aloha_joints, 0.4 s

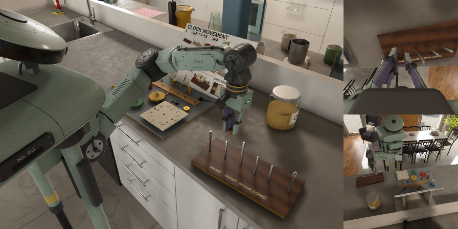R joints 6 114 72 89 -115 -106 -84, 504 -409 152, 0 -1 -100, -32 -95 1, 16. Torso joints 615. Base. Camera -160 -618 719, 66 45 -60, 53 -85 -5
[0.108, 1.991, 1.263, 1.545, -2.001, -1.857, -1.457, 0.13, 0.615, 0.000, 0.000, 0.000]

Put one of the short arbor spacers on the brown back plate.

[0.100, 2.008, 1.259, 1.604, -2.034, -1.832, -1.639, 0.06, 0.615, 0.000, 0.000, 0.000]
